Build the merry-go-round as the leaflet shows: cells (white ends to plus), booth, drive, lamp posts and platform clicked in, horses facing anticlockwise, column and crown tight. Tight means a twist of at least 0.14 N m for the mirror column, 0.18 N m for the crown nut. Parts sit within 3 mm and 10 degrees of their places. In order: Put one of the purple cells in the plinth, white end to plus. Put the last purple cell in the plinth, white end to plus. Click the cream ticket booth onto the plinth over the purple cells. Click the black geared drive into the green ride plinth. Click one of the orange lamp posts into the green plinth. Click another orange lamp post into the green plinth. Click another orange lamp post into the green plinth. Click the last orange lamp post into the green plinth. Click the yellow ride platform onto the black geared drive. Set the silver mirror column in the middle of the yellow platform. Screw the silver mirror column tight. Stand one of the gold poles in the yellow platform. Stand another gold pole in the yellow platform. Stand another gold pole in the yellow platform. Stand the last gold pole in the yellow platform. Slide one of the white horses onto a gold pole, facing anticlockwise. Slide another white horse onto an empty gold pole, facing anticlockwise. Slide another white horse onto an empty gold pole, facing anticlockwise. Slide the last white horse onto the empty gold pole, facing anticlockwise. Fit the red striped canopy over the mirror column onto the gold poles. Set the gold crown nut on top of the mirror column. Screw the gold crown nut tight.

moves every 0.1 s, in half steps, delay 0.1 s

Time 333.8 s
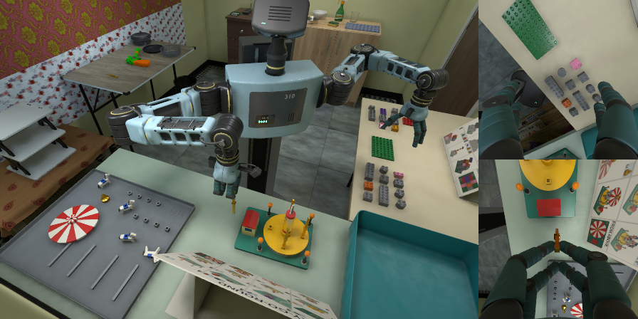C544 R495649366497600501468500405002t519490630i519508631m481507630r481496631e424607389 L659654442499600499554500416112t519566631i519434631m481434631r481566631e628607513

R639528474498496498500e617492425
R609538482
R574544493
R538546499
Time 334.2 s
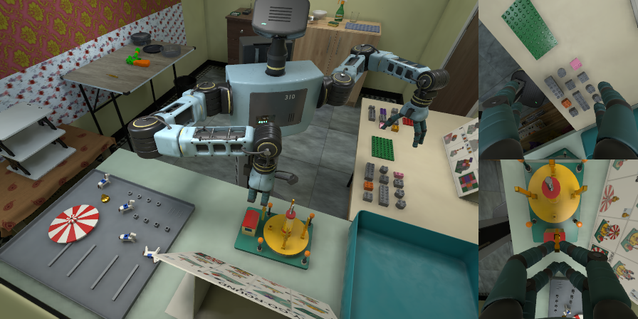C544 R519653362497600501470500405002t519490630i519508631m481507630r481496631e446606374 L659654442499600499554500416112t519566631i519434631m481434631r481566631e628607513

R514544501
R502532500
R500520502
hold
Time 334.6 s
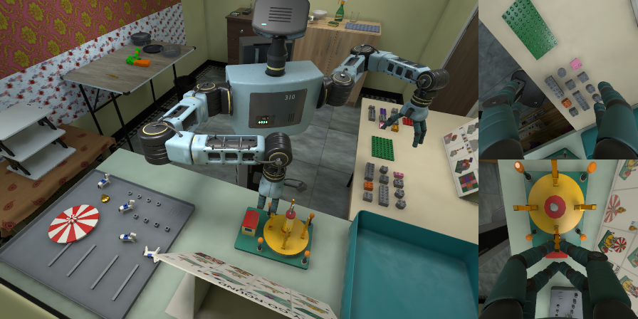C544 R522659362497600500470499405002t519490630i519508631m481507630r481496631e448609373 L659654442499600499554500416112t519566631i519434631m481434631r481566631e628607513

R498504504
hold
hold
hold
